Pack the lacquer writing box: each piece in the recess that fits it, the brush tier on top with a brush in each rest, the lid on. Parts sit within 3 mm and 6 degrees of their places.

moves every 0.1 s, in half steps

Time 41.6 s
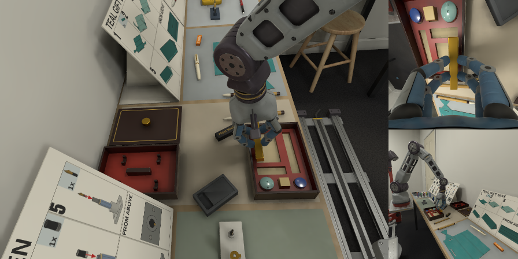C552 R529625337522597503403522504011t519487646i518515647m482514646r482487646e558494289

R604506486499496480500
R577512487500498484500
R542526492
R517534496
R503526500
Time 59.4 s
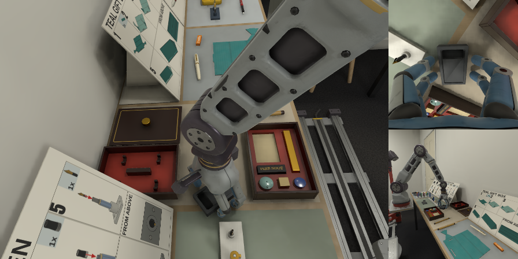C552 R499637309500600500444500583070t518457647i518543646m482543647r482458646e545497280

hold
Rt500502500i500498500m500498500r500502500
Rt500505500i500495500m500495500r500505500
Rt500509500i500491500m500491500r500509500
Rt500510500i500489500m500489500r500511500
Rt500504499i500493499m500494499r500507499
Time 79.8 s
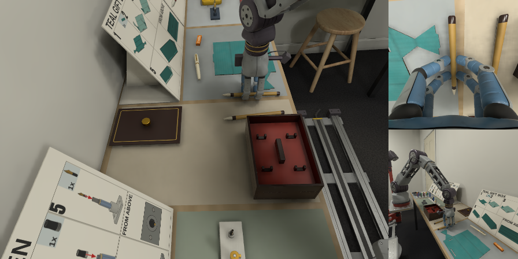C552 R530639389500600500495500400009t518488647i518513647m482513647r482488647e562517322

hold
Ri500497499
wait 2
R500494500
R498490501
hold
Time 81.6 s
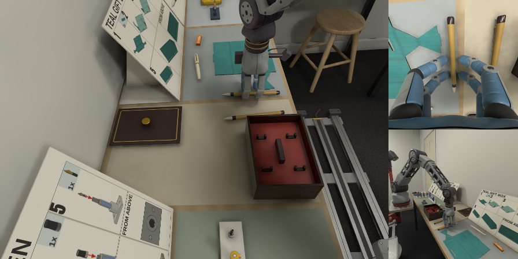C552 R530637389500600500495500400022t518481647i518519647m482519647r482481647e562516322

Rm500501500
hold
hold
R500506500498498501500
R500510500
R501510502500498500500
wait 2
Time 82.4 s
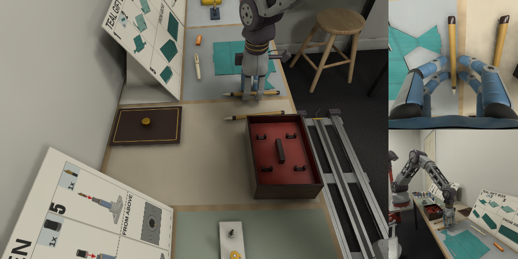C552 R530638389500600500496500400022t518481647i518519647m482519647r482481647e562517323

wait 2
R500502500
R500504500t500504500i500497500m500496500r500504500
Rt500506500i500495500m500495500r500505500
Rt500506500m500495500r500505500
Rt500506500i500495500m500495500r500505500
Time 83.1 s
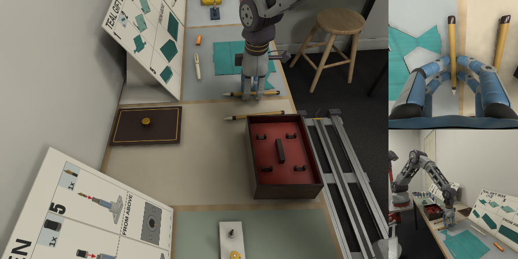C552 R530639389500600500496500400012t518487647i518515647m482515647r482486647e562517323

R500502500t500506500i500495500m500495500r500505500
Rt500506500i500495500m500494500r500505500
R499504498t500501500i500500499m500499500r500506500
R499506498t500504498i500496498m500496498r500503498
hold
R500504500r500502498
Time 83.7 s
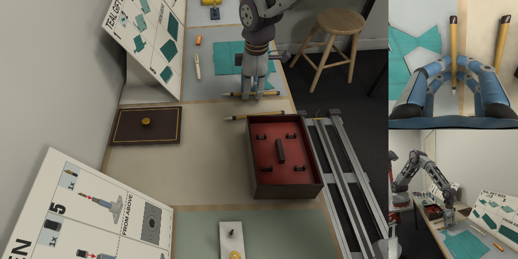C552 R530639390500600500496500400008t519490647i518514647m482513647r482489647e562517323

hold
hold
R500496500
R500492500
R500492500
R500496500t500503499
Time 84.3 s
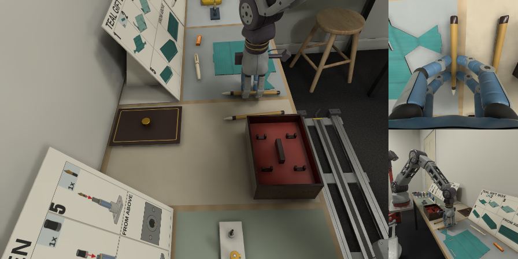C552 R530638390500600500496500400008t519490647i518513647m482513647r482489646e562517322

hold
hold
hold
R500482500
R500460500
R500426497500502500500
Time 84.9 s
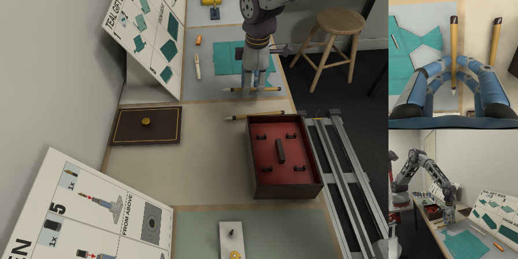C552 R530632390500600500496500400008t519490647i518513647m482513647r482489646e563515321

R504408492500506500500
R507414471499520498500
R515442445499540496500
R522472413499562493500
R530488394502578490500
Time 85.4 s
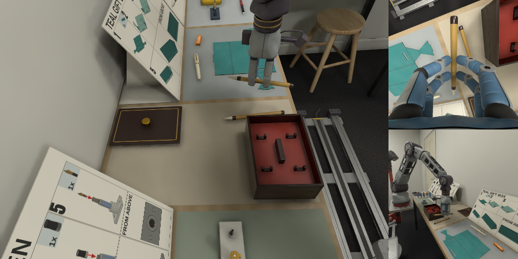C552 R533617379502600500471501404008t519490647i518513647m482513647r482489646e567502309

R533500384502586490500
R531502382504588489500
R532502380504590489500
R533498378507590489500
R534498380510588490500
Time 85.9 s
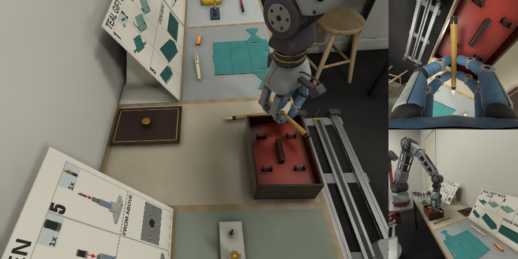C552 R542617347512599500410510457008t519490647i518513647m482513647r482489646e571490291

R531498385510582490500
R526504407508568491500
R519512434505550493500
R510528464502528496500
R504536486
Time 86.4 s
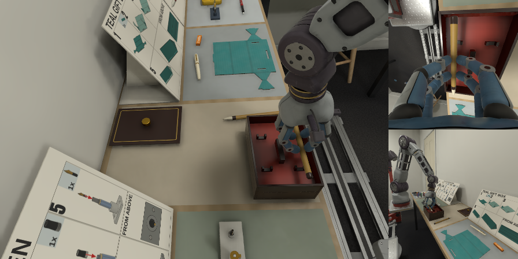C552 R547621329517598499402517501008t519490647i518513647m482513647r482489646e573486281

R500528497
hold
hold
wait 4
R498506501
R497510500
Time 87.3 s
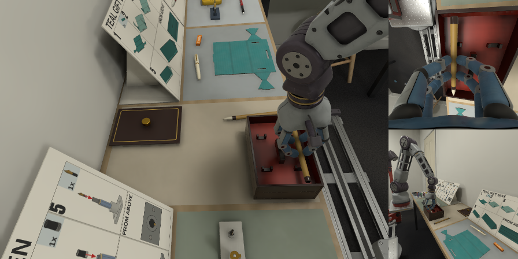C552 R547623329517598499402517501008t519490647i518513647m482513647r482489646e571487283

R497514500
R497514500t500502499i500497499m500497499r500502500
Rt500501500i500499500m500499500r500501500
R500504500t500499500i500501500m500501500r500499500
hold
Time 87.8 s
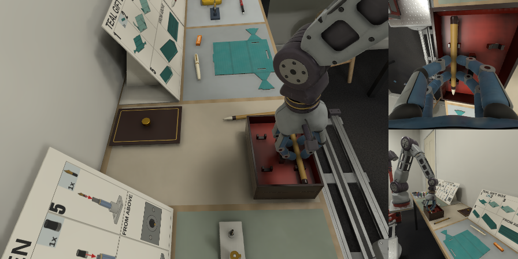C552 R547626329517598499402517501009t519489647i518514647m482513647r482488647e569488285

Rt500499500i500501500m500501500
Rt500499500i500502500m500502500r500499500
Rt500497500i500504500m500504500r500497500
Rm500505500
Ri500504500m500505500
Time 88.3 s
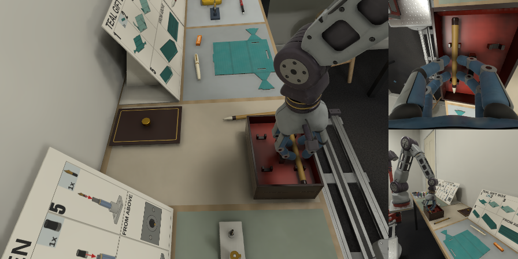C552 R547626329517599499401517501014t519486647i518515646m482514646r482487646e569488285

Ri500504501m500505501
Ri500504501m500506501r500497500
Ri500505501
R499500498m500506502r500496501
hold
Ri500504501
hold
Rm500505502r500496501
hold
R498490501
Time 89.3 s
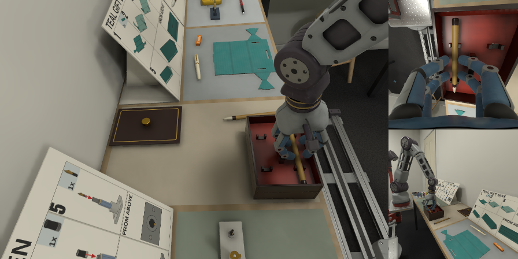C552 R547625329517599499401517501016t519486647i518518646m482516647r482485646e570488284

R496470501
R492458509498490501500t500495500i500504501m500507501r500495501
R488462523497474503500t500492500i500505500m500504499r500495500
R484478544494454505500t500490499i500507499m500506498r500493499
R478490562491436508500t500490499i500509499m500507498r500491499
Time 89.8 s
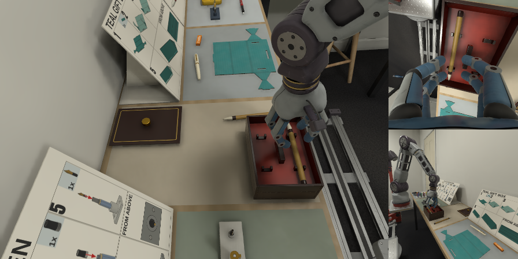C552 R544618335515599499403514479033t518477647i518525647m482525647r482477646e572486282

R472498574489422509500t500490500i500510500m500510500r500489500
R471502579489416509500t500489500i500511500m500511500r500488500
R470500581492414509500t500491500i500509500m500509500r500491500
R470500581493414511500i500505500m500504500
R469498579496414511500i500501500
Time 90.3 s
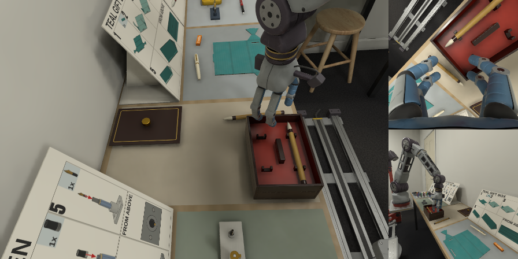C552 R536618354507600499441503419059t518463647i518538647m482537647r482464646e569492293

R470500578496414511500
R469500573498416510500
R471504567499424508500
R477520554501440507500
R486544537501458504500
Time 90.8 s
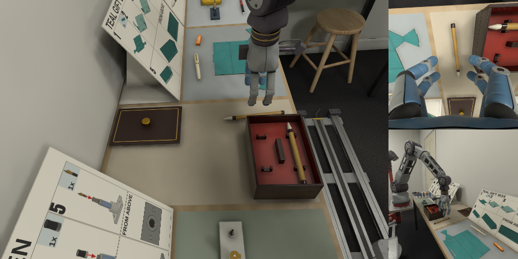C552 R529620371500600499500499400059t518463647i518537647m482537647r482464646e566499304

R493560521501476502500
R498562507501490502500
R500546503
R500524500
hold
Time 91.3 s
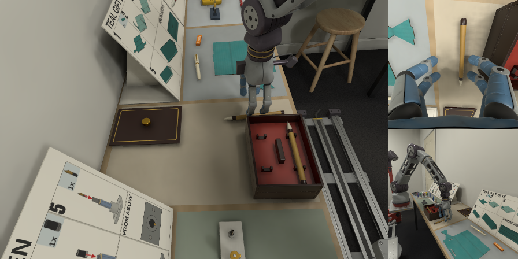C552 R529631373500600500507500400059t518463647i518537647m482537647r482463646e563505311

hold
hold
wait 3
R500520500
R500538500
R500542500
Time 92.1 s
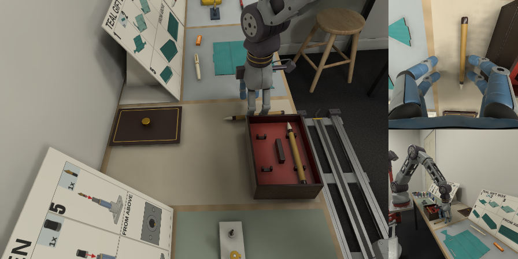C552 R529636373500600500507500400059t518463647i518537647m482537647r482463646e562507312

R500528500
R500516500
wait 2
Rt500502500i500498500m500498500r500501500
Rt500505500i500495500m500495500r500505500
Rt500509500i500491500m500491500r500508500
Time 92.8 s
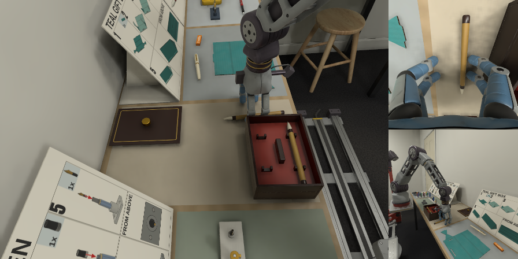C552 R529638373500600500507500400055t518465647i518536647m482535647r482465646e561509314

Rt500510500i500489500m500489500r500511500
Rt500511500i500488500m500488500r500512500
Ri500489500m500493500r500511500
Rt500509497i500487496m500487496r500512497
Rt500501500i500499500m500498500r500500501
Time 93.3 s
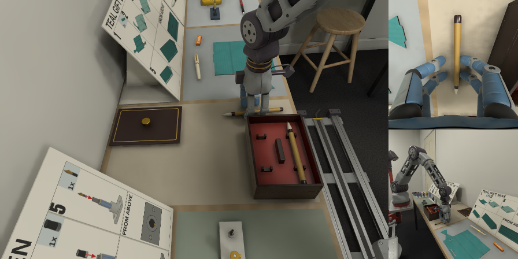C552 R529638373500600500507500400024t518480646i518519646m482520646r482481646e561509314

Rt500502501i500499501m500498501r500500501
Rt500506499i500491498m500491498r500509498
Rt500519492i500472487m500473487r500528487
Rt500502499i500497499m500497499r500503499
Rt500493503i500511504m500510504r500490504
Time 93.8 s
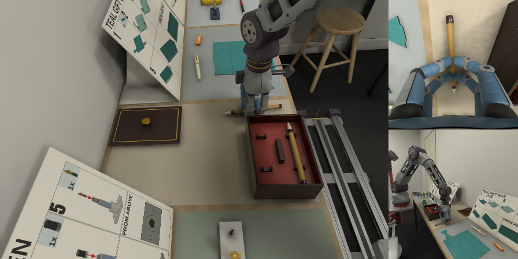C552 R529638373500600500507500400000t518491643i518507642m482508643r482491643e561509314

Rt500488505i500514505m500513505r500488504
Rr500492503
Rt500499501i500503501m500503501r500498501
Rt500501500i500499500r500501500
Rm500499499
hold
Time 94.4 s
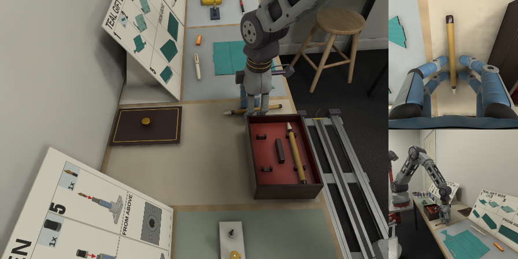C552 R529638373500600500507500400022t519481647i518519647m482519647r482481647e561509314

R500502500
Rt500505500i500496500m500496500r500505500
Rt500506499i500494499m500495500r500506499
Rt500506499r500506499
R500502500t500506500i500494500m500495500r500506500
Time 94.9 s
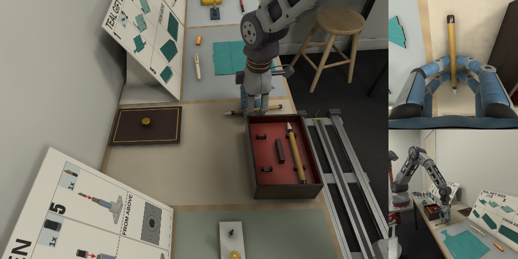C552 R529639373500600500507500400010t519487646i518513646m482514646r482487646e561509314

Rm500495500
Rt500499500i500501500m500498500r500505500
Rt500502499i500497499m500498499r500502499
R500504500t500504498i500496498m500496498r500503498
Rt500504499
R500504500
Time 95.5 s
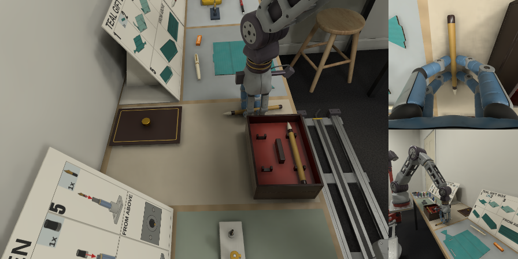C552 R529639373500600500507500400008t519489647i518512647m482513647r482489646e561509314

hold
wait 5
R500496500
R500492500
R500492500
hold
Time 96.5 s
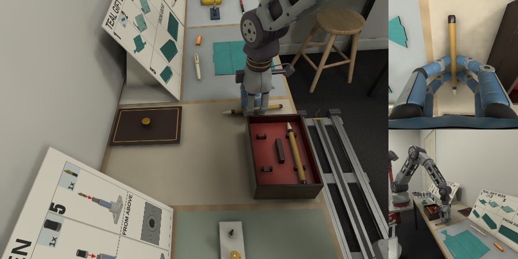C552 R529638373500600500507500400008t519489647i518512647m482513647r482489646e561508314

hold
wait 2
R500482500
R500462500
R499430498
R499412496500504500500
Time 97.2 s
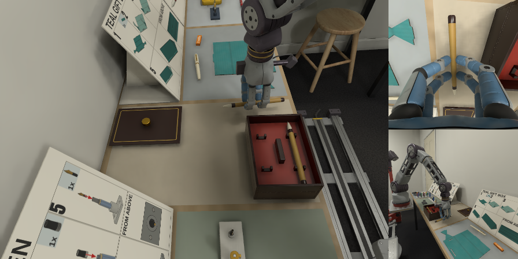C552 R529628372500600500507500400008t519489647i518512647m482513647r482489646e563505311

R502412486500516500500
R502434473500532503500
R501464453498552504500
R500486439498570507500
R500498430496580508500
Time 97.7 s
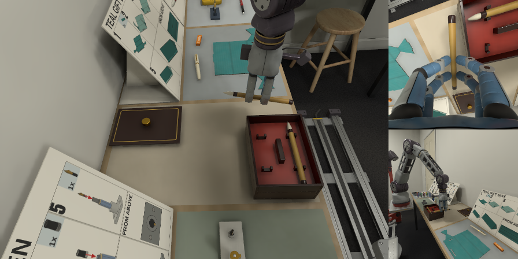C552 R529617362496600500467499406008t519489647i518512647m482513647r482489646e568496299

R501500428495584509500
R501500425493584508500
R503500423492584509500
R503498423492584509500
R504500425490584510500
